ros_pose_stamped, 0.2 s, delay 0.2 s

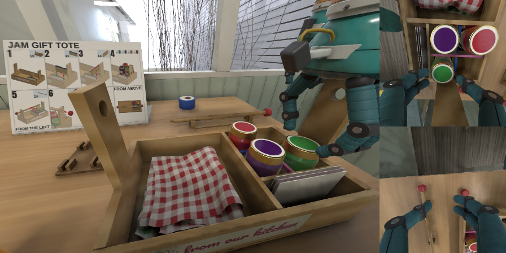R 510 -381 162, 0 0 -100, -100 0 0, 41, tips 0 -29 145, 12 28 147, -12 28 147. L 333 -235 117, 0 -11 -99, 100 0 0, 51, tips 0 35 146, 12 -34 146, -12 -33 146. Base. Head -10 30. Camera 197 -16 228, 85 -15 -50, -17 -99 0
right_pose: {position: {x: 0.5102, y: -0.3811, z: 0.1620}, orientation: {x: -0.706, y: 0.708, z: 0.001, w: 0.002}}
right_gripper: {position: 0.0406}
right_thumb: {thumb_x: 0.0000, thumb_y: -0.0293, thumb_z: 0.1452}
right_index: {index_x: 0.0115, index_y: 0.0284, index_z: 0.1466}
right_middle: {middle_x: -0.0115, middle_y: 0.0284, middle_z: 0.1465}
left_pose: {position: {x: 0.3333, y: -0.2350, z: 0.1166}, orientation: {x: 0.707, y: 0.705, z: -0.036, w: 0.038}}
left_gripper: {position: 0.0513}
left_thumb: {thumb_x: 0.0000, thumb_y: 0.0348, thumb_z: 0.1459}
left_index: {index_x: 0.0115, index_y: -0.0336, index_z: 0.1464}
left_middle: {middle_x: -0.0115, middle_y: -0.0335, middle_z: 0.1465}
base: {forward: 0.0000, left: 0.0000, turn_left: 0.000}
head: {pan: -0.173, tilt: 0.522}

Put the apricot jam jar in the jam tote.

right_pose: {position: {x: 0.5101, y: -0.3811, z: 0.1620}, orientation: {x: -0.707, y: 0.707, z: 0.001, w: 0.001}}
right_thumb: {thumb_x: 0.0000, thumb_y: -0.0294, thumb_z: 0.1451}
right_index: {index_x: 0.0115, index_y: 0.0283, index_z: 0.1467}
right_middle: {middle_x: -0.0115, middle_y: 0.0278, middle_z: 0.1461}
left_pose: {position: {x: 0.3348, y: -0.2261, z: 0.1506}, orientation: {x: 0.707, y: 0.705, z: -0.036, w: 0.038}}
left_gripper: {position: 0.0533}
left_thumb: {thumb_x: 0.0000, thumb_y: 0.0351, thumb_z: 0.1459}
left_index: {index_x: 0.0115, index_y: -0.0340, index_z: 0.1464}
left_middle: {middle_x: -0.0115, middle_y: -0.0343, middle_z: 0.1465}
head: {pan: -0.175, tilt: 0.522}
